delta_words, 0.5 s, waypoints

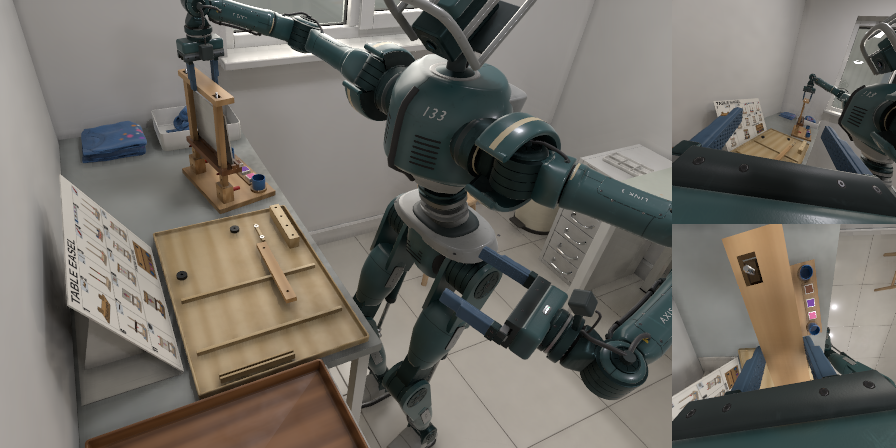R -327 534 1292, 0 100 0, 80 0 60, 51. L 220 474 508, -77 -14 62, 63 0 78, 110. Base. Camera 876, 4 61 79, 100 -6 0

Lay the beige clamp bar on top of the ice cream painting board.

R down 6 tipaway 0 close 10 L right 0 tipaway 0 B500500500
